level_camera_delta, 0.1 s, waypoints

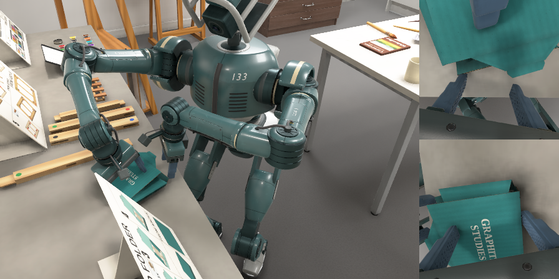R -220 713 757, 22 94 25, -63 33 -70, 93. L -121 729 844, -16 98 10, -31 -14 94, 64. Base. Camera 761, 0 60 80, 100 0 0

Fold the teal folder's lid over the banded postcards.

R503502501501500500499 L494502491500509503501 B501500500
